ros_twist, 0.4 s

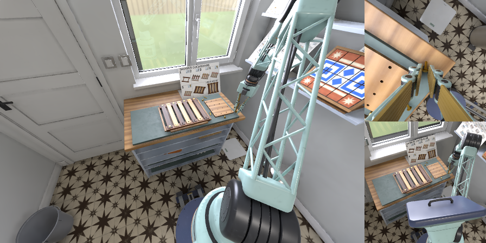R 648 -512 44, -6 12 -99, -90 -44 0, 15. Camera 55 185 749, 64 -21 -74, -32 -95 0

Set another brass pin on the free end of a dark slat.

twist: {linear: {x: 0.000, y: 0.000, z: 0.025}, angular: {x: 0.00, y: 0.00, z: 0.01}}
gripper: {position: 0.000}
